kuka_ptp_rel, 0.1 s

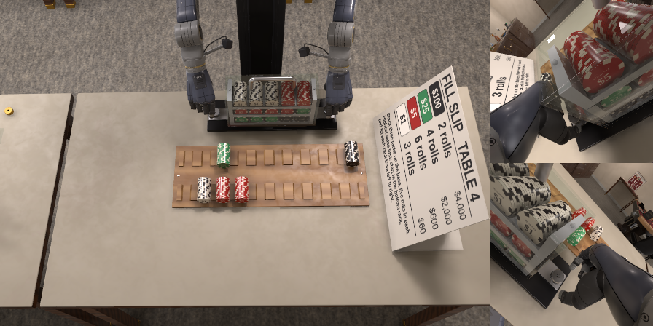R joints -4 -41 -1 126 6 -49 -12, 275 -159 58, 0 0 -100, 97 24 0, 28, tips 15 17 125, 15 76 125, 6 44 75, -10 40 66, -21 39 60. L joints -19 -45 10 123 -3 -43 16, 272 207 37, 0 0 -100, -100 0 0, 19, tips 12 -23 124, 20 -70 125, 6 -44 69, -10 -42 62, -22 -40 56. Torso joints 701. Base. Camera 1061 -5 1303, -43 -3 -90, -1 100 -3

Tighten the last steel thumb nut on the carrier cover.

R: GRIP(27.7)
L: GRIP(12.4)
L: SET_thumb({thumb_x -0.2, thumb_y -4.4, thumb_z -1.0})
L: SET_index({index_x 0.5, index_y 4.1, index_z -1.0})
